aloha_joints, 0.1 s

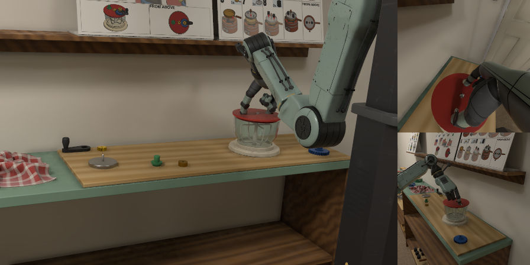R joints -1 7 117 -31 -99 87, 586 -89 967, 41 12 -90, 3 -99 -12, 53, tips 18 8 149, 21 106 150, 8 54 76, -13 51 68. Torso joints 711. Camera -775 794 1303, 86 -43 -25, -43 -90 7
[-0.014, 0.114, 2.038, -0.537, -1.722, 1.520, 0.46, 0.018, 0.008, 0.149, 0.021, 0.106, 0.150, 0.008, 0.054, 0.076, -0.013, 0.051, 0.068, 0.711]

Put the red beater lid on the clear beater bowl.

[-0.014, 0.110, 2.039, -0.537, -1.720, 1.521, 0.33, 0.021, 0.029, 0.148, 0.022, 0.086, 0.150, 0.008, 0.054, 0.076, -0.013, 0.051, 0.068, 0.711]
